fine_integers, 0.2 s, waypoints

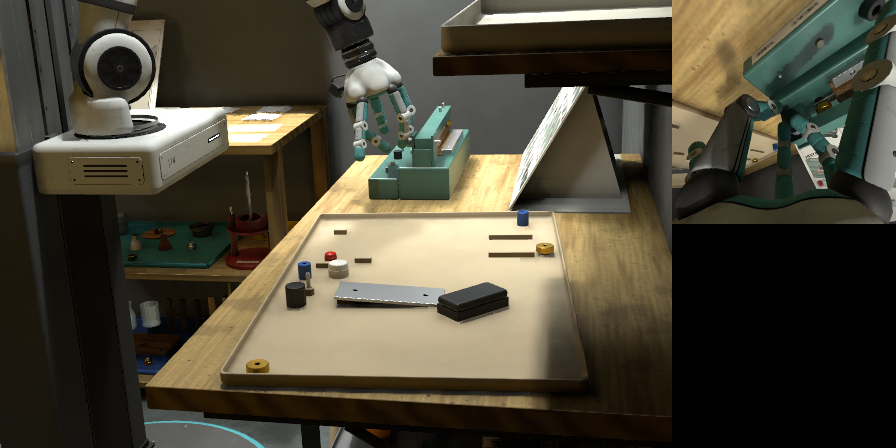R 462 240 101, 34 0 -94, 94 0 34, 17, tips 0 -17 146, 113 -37 129, 9 13 146, -9 13 147, -113 -37 129. Base. Camera 762 -1355 438, -24 93 -29, 97 23 -6
46227,24022,10138,20290,20399,3563,1678,0,-1671,14648,11257,-3661,12944,929,1321,14609,-929,1340,14680,-11251,-3659,12932,0,0,0

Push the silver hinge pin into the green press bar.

46674,24055,10154,20281,20385,3588,1789,0,-1677,14646,11252,-3649,12956,944,1432,14755,-976,1469,14688,-11324,-3660,12848,6,40,1
